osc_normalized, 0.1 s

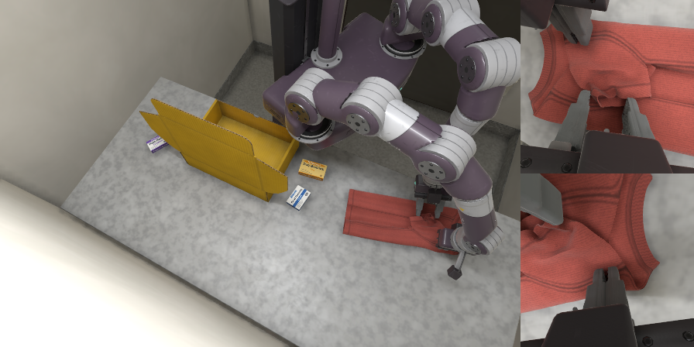R 525 -91 20, -8 12 -99, 84 54 0, 4. L 432 -49 35, 38 -24 -89, -80 -57 -18, 41. Base. Camera 379 -567 1047, -35 22 -91, 67 74 -8

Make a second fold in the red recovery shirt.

[0.000, 0.000, 0.000, 0.000, 0.000, 0.000, 0.85, 0.015, -0.009, -0.008, 0.016, 0.035, 0.000, 0.10, 0.000, 0.000, 0.000]
